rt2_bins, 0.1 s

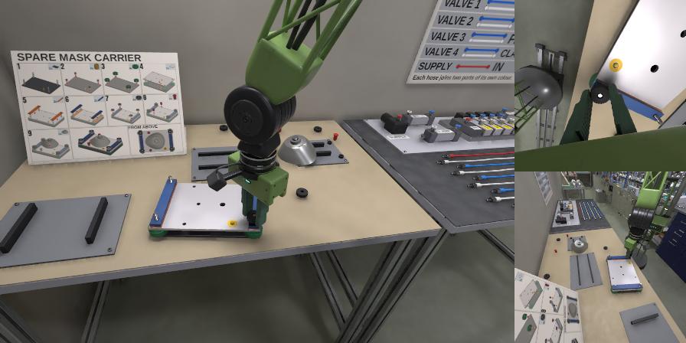R 733 128 47, 0 0 -100, 100 -10 0, 28. Base. Camera 500 435 446, 49 -65 -58, -77 -64 6

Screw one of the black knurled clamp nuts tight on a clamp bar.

0 128 128 128 128 128 96 253 128 128 128
